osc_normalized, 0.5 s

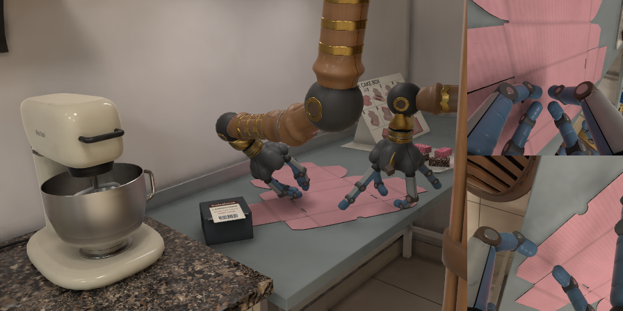R 338 -40 894, 17 -2 -98, 98 -7 18, 40, tips 0 -29 163, 144 0 160, 0 30 163, -146 0 158. L 534 129 903, -11 -66 -74, 61 -63 48, 21, tips 0 20 179, 20 0 179, 0 -20 179, -20 0 179. Base. Camera -509 680 1351, 91 -31 -27, -34 -94 -8

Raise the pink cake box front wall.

[-0.002, -0.001, 0.003, 0.000, 0.000, 0.000, 0.59, 0.000, 0.000, 0.000, 0.000, 0.000, 0.000, 0.000, 0.000, 0.000, 0.000, 0.000, 0.000, -0.003, 0.000, 0.008, 0.000, 0.000, 0.000, 0.79, 0.000, 0.000, 0.000, 0.000, 0.000, 0.000, 0.000, 0.000, 0.000, 0.000, 0.000, 0.000, 0.000, 0.000, 0.000]
